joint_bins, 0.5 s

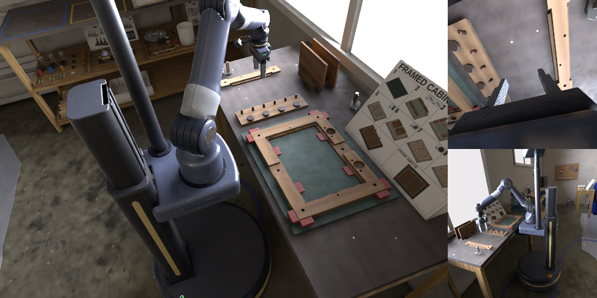R joints -46 46 70 0 64 47, 434 381 117, 0 0 -100, 3 100 0, 66. Torso joints 488. Base. Camera 5 -637 846, 14 66 -74, 94 -32 -10

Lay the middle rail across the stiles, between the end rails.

106 175 60 128 149 150 152 128 128 128 128
